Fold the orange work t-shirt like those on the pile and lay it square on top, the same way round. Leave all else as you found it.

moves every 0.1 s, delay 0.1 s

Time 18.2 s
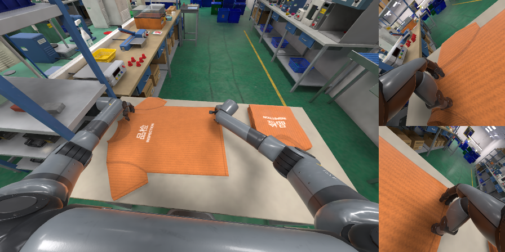C553 R548662393500600501505499600063t517506623i527585625m506587624r484580621e582597286 L398662399500600501495501400062t516494623i527418624m506412624r484420621e408595289 E505552

Ri500495500r500495500 L500505499i500505500r500505500
Ri500495500m500495501r500495500 Lt500493500m500505500r500505500
Rt500506501i500495500r500495500 Li500505500m500505500r500505500
Rt500506500i500495500m500495500r500495500 L500506499t501494500r500505500
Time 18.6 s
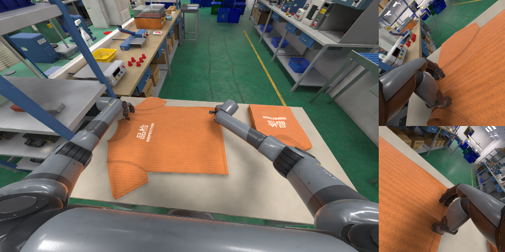C553 R548662393500600501505499600057t517509623i527582625m506584624r485574621e582597286 L398662399500600501495501400055t516490623i526421625m506415624r485426621e408595289 E505552

Ri500495500m500495500r500495500 Li500505500m500505500r500505500
R501505500t500505500i500495500m500495500r500495500 Lt501494500r500505500
R501504500t500506500i500495500m500495500r500495500 Li500505500m500505500r500505500
Ri500495500m500495500r500495500 Lt500494500i500505500m500505500r500505500
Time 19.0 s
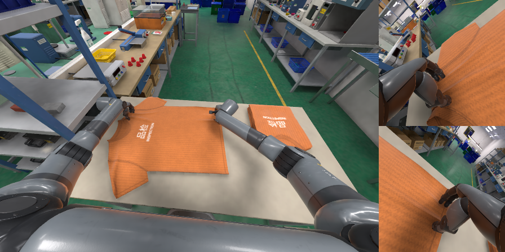C552 R548662393500600501505499600050t517512623i526578625m506580624r486568621e582596287 L398662399500600501495501400050t516488623i526423625m506419624r486432621e408595289 E505552

R500505500t500506500i500495500m500495500r500495500 Li499505500r500505500
Rt500506500i499495500m500495500r500495500 L499505499t500494500i499506499m500505500r500505500
Ri499494500m500495500r500495500 Li499506499m500505500r500505500
Rt500506500i499494500m500495500r500495500 L499506499t500494500i499506500m500505500r500505500
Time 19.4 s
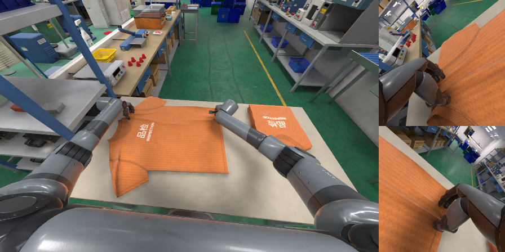C553 R548662393500600501505499600043t516515624i526574625m506575625r486561621e582596287 L398662399501600501495501400045t516485623i526425625m506423624r486439621e408595289 E505552

Rt500507500i499493500m500495500r500495500 Lm500505500r500505500
Rt500507500i499493499m500495500r500495500 Lt500494500i500505500m500505500r500505500
Rt501507500i499492499m500495500r500494500 Lt500499500i499507499m500505500r500505500
Rt501508499i499492499m500495500r501494500 Lm500505500r500506500
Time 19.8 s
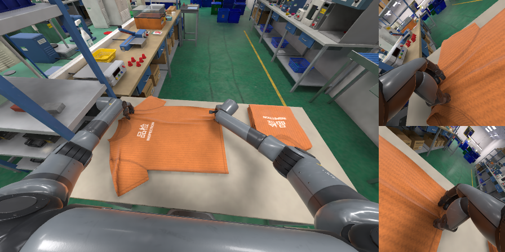C552 R548662393500600501505499600034t516518624i526570625m506569625r487555621e582596287 L398662399501600501495501400037t516483624i526429625m506429625r487445621e408595289 E505552

R501505500t501503500m500495500r501494500 Li499506500m500505500r501506500
Ri499495500m500495500 Li500505500m500505500
Ri500495500m500495500 Li499506500m500505500
Ri499494500m500495500 Li499507500m500505500
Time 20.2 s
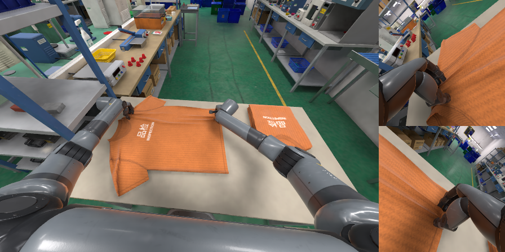C553 R548662393500600500505500600027t517520624i525563625m506564625r487548621e582596287 L398662399501600501495501400033t516483624i525434625m506434625r487452621e408595289 E505552

Ri499493500m500495500 Li499508499m500506500
Rt500503499i499492499m500495500 Li500502499m500506500
Ri500497499m500494500 Lm500506500
Rm500494500 Lm500507499
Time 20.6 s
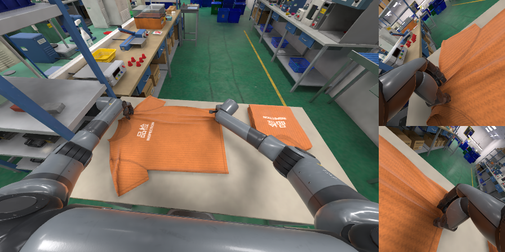C553 R548662393500600501505499600021t517520624i524558626m506558625r487547621e582596287 L398662399501600501495501400029t516484624i525438625m506439625r487452621e408595289 E505552

Rm500494500 Lt501492499i500504499m500502498r499494500
Rm500494499 Lt501487499i499507499m500502499
Rt500505500i500498499m500496499r500501500 Lt501485498i499508498m500502499
Rt500509499i500496499m500499499 Lr500499500
